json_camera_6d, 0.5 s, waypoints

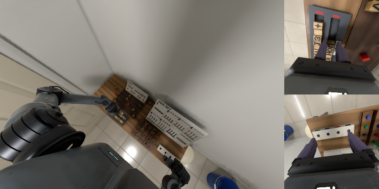R 207 499 699, 0 36 93, -80 -56 22, 94. L -245 175 932, 0 36 93, 61 -74 29, 29. Base. Head 37 69. Camera 970, 0 -36 -93
{"right": {"position": [0.207, 0.499, 0.699], "rotation": [-0.602, 0.745, -0.288, -0.799, -0.561, 0.218], "gripper": 0.094}, "left": {"position": [-0.245, 0.175, 0.932], "rotation": [-0.792, -0.570, 0.218, 0.610, -0.739, 0.286], "gripper": 0.029}, "base": [0.000, 0.000, 0.000], "head": [0.646, 1.201]}

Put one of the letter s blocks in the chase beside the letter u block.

{"right": {"position": [0.207, 0.498, 0.699], "rotation": [-0.602, 0.745, -0.288, -0.799, -0.561, 0.217], "gripper": 0.094}, "left": {"position": [-0.130, 0.133, 0.917], "rotation": [-0.772, -0.593, 0.227, 0.633, -0.746, 0.206], "gripper": 0.034}, "base": [0.000, 0.000, 0.000], "head": [0.645, 1.201]}
